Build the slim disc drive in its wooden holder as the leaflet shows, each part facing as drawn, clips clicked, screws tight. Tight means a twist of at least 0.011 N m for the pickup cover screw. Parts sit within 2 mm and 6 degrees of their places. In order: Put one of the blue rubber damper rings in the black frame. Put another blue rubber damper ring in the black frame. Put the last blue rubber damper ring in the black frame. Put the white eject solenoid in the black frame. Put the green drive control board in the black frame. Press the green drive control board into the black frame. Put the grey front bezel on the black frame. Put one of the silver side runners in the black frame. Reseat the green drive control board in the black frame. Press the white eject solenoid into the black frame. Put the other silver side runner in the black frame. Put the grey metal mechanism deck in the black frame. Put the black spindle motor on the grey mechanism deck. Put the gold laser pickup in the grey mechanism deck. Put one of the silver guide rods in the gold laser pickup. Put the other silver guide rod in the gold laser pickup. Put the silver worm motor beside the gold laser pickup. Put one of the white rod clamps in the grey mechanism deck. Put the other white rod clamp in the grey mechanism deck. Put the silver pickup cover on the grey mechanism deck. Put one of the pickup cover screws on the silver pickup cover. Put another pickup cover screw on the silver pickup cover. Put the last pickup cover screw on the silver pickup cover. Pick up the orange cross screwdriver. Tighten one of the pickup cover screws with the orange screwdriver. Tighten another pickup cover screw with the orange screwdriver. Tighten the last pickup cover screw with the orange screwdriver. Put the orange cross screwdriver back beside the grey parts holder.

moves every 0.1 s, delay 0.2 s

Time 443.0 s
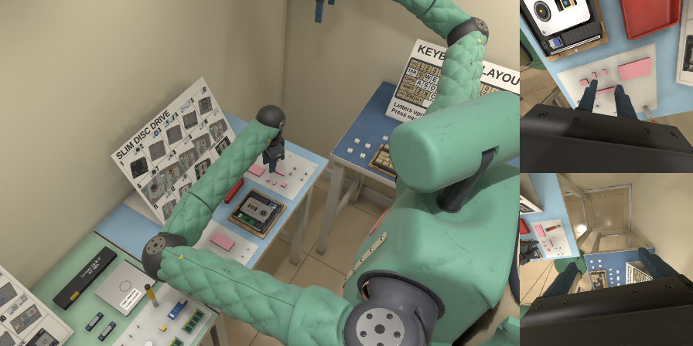C551 R551691577500600500543500590110e660690543 L507777486500600499447501585037e446734377

L501498517501481501500
L501498517501481501500
L501498517500481500500
L502498517500481500500
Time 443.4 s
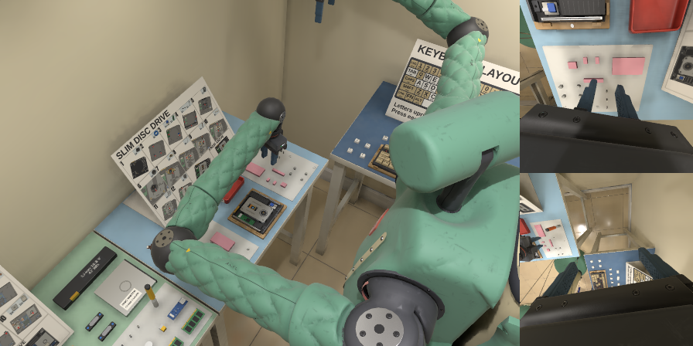C551 R551691577500600500543500590110e660690543 L507777494499600500426499567034e450735383

L501498517501481501500e517507518
L501498518501481501500
L502498518501481500500
L502498518500481500500e513491520
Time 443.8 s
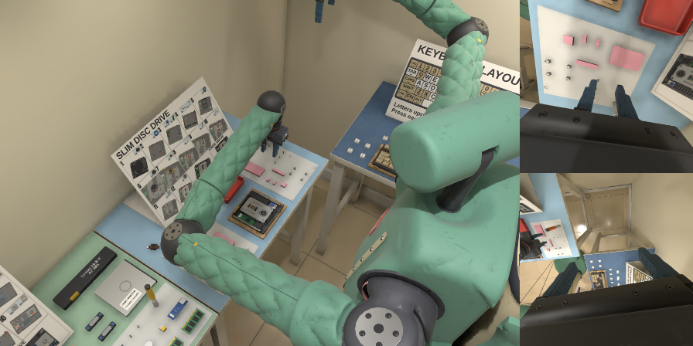C551 R551691577500600500543500590110e660690543 L507777501499600500412499547034e454737387

L501498518500482501500e509482520
L500497520501483501500e512485521
L501498522501485500500
L501497522501489500500
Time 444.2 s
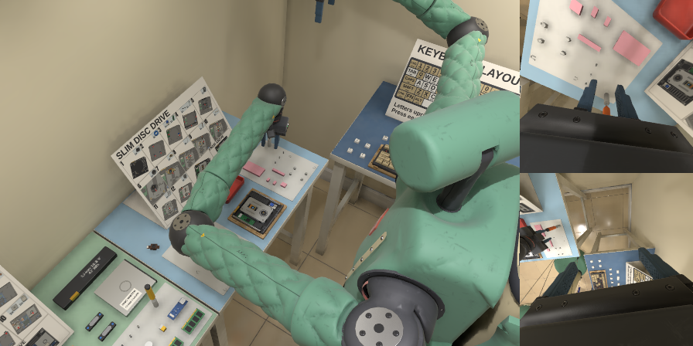C551 R551691577500600500543500590110e660690543 L508777509499600499402499521034e458734394

L502498520500492500500
L501498516
L501498512501498500500
L500499508501499501500
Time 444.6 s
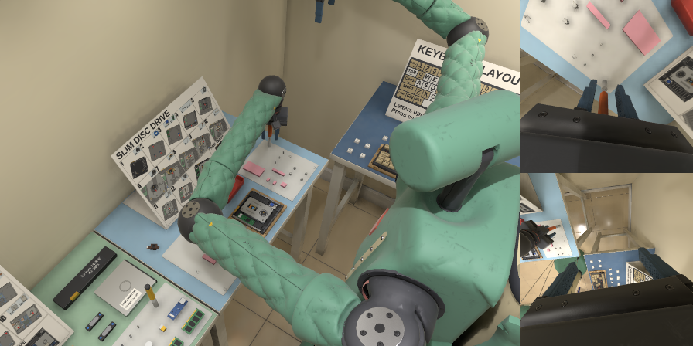C551 R551691577500600500543500590110e660690543 L508777520499600499400499503034e465731402

L501499505500500501500
hold
hold
hold
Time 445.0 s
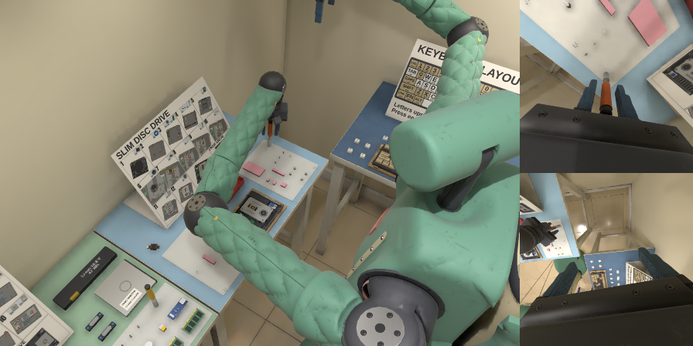C551 R551691577500600500543500590110e660690543 L508777523498600499400498502034e467730404

L501498499
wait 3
L501497499
hold
hold
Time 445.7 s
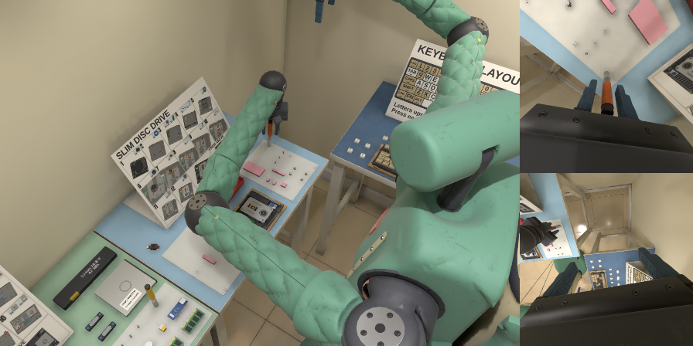C551 R551691577500600500543500590110e660690543 L508777524498600499400498502034e467730404

hold
L500499498500500500497
L499499498
hold
L500498499500500500497
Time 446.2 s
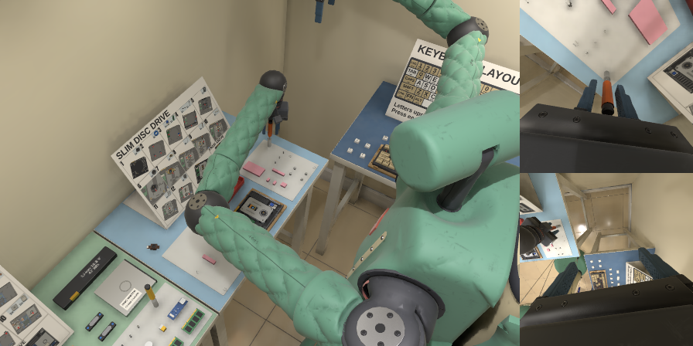C551 R551691577500600500543500590110e660690543 L508777524498600499400498502033e467730404

hold
L501498499500500500497
hold
L500498498500500500497
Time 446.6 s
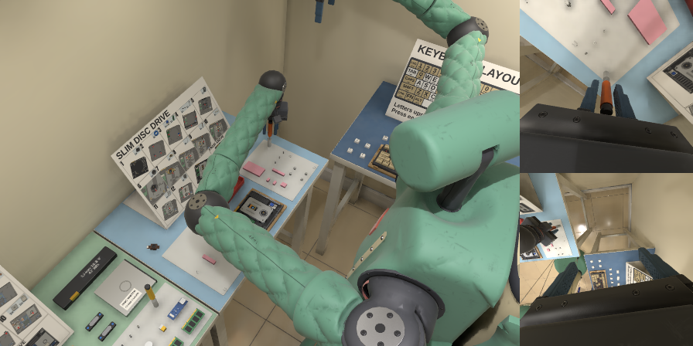C551 R551691577500600500543500590110e660690543 L508777524498600499400498502025e467730404

hold
L500498498500500500497
hold
L501499499501500500497
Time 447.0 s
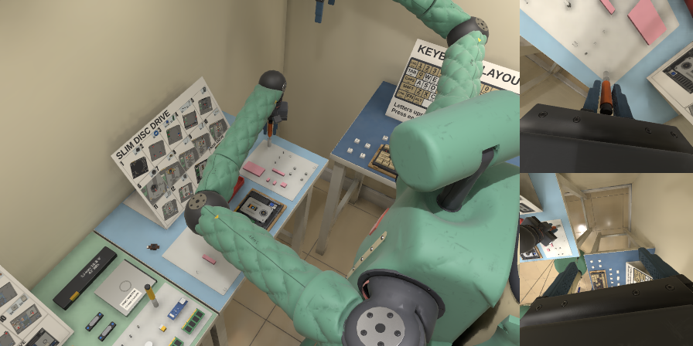C551 R551691577500600500543500590110e660690543 L508777523498600499400498502019e467730404

hold
L500499499500500500497
hold
hold
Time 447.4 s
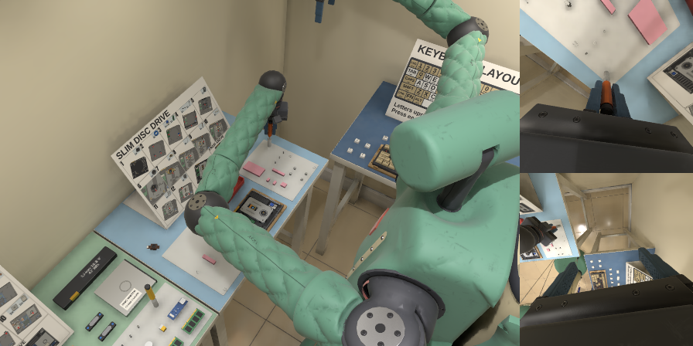C551 R551691577500600500543500590110e660690543 L508776523499600499400499502017e467730404

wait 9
L500496498
L500493498
L500488498
L500485498
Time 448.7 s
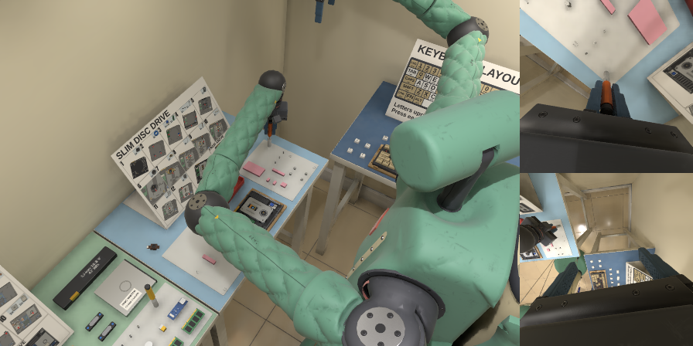C551 R551691577500600500543500590110e660690543 L508776523499600499400499502017e467730404

L501482498
L501481498
L501483498
L500486498e502487507
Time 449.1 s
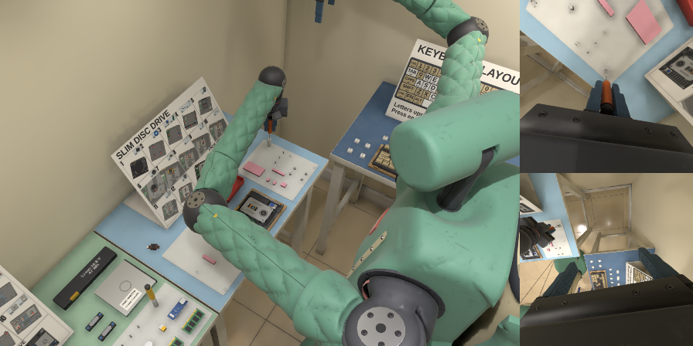C551 R551691577500600500543500590110e660690543 L508770523499600499400499502017e466726405

L500489498e501484507
L500490499e502485507
Le504491507
hold
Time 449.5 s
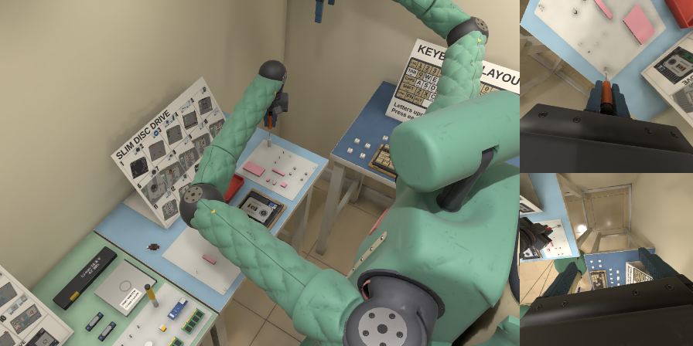C551 R551691577500600500543500590110e660690543 L508766523498600499400498502017e464721405

hold
hold
L501497495500498500500
L501497490500496500500
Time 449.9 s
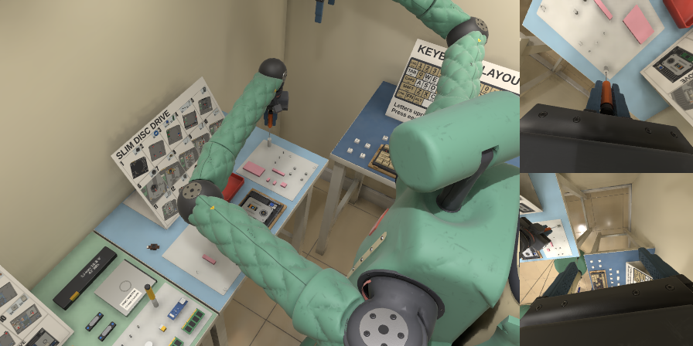C551 R551691577500600500543500590110e660690543 L508765523499600499400499502017e464720405

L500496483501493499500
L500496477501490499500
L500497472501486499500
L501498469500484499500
